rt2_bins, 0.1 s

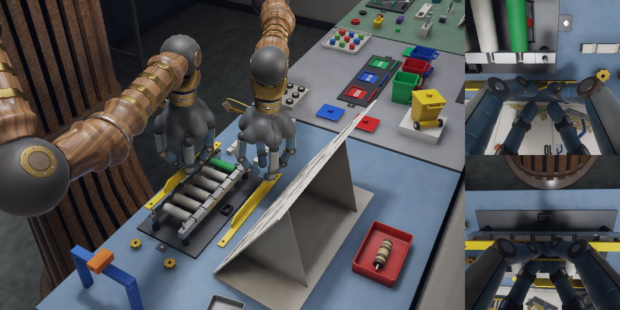R 355 -15 107, -1 -5 -100, 71 70 -5, 5, tips 0 -12 178, 12 0 178, 0 13 178, -12 1 178. L 497 109 70, -1 0 -100, -71 70 0, 25, tips 0 22 178, 23 0 178, 0 -23 178, -23 0 178. Base. Camera 917 -655 827, -43 64 -63, 84 54 -3

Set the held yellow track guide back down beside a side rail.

0 128 128 128 128 128 128 255 128 128 128 128 128 128 128 128 128 128 128 128 128 128 127 128 128 128 230 128 128 128 129 128 129 128 128 128 128 128 128 128 128 128
